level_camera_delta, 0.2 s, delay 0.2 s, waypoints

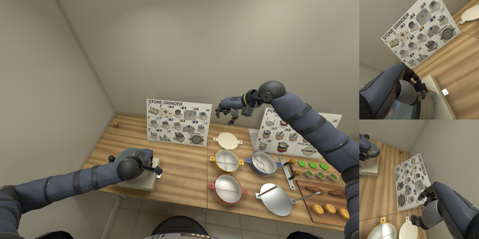R 200 453 402, 0 100 0, -71 0 70, 27, tips 14 18 124, 15 75 126, 6 44 74, -10 40 66, -22 39 60. L -149 655 280, 0 100 1, -14 1 -99, 10, tips 16 -30 124, 15 -66 125, 7 -45 70, -10 -42 62, -22 -40 56. Base. Head 0 49. Camera 830, 0 75 66, 100 0 0

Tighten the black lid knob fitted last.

R500500500500499500501t499499500i500500500m500500500r500500500l500500499 L499500500499501500490t494482497i508516496m500500499r500500499l501500499 B500500500 E499500
